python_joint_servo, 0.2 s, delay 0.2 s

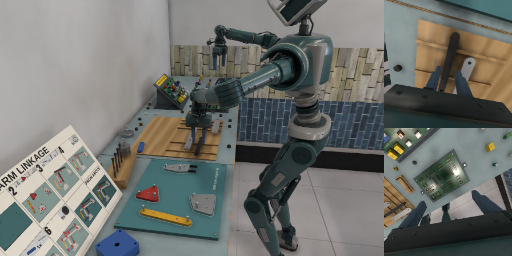R joints 88 43 -75 80 -94 103 -143, 538 -266 240, 0 0 -100, 0 -100 0, 110. L joints 74 75 -98 118 -105 72 -25, 359 335 46, 0 0 -100, 94 34 0, 34. Torso joints 429. Base. Camera -199 1373 652, 45 -79 -42, -87 -49 -1
right.servo_j([1.533, 0.743, -1.302, 1.398, -1.642, 1.805, -2.499])
right.gripper.move(0.110)
left.servo_j([1.291, 1.306, -1.706, 2.052, -1.838, 1.251, -0.433])
left.gripper.move(0.034)
torso.move(0.429)
base.move(0.000, 0.000, 0.000)

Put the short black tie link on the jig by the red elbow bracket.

left.servo_j([1.280, 1.303, -1.709, 2.047, -1.847, 1.239, -0.432])
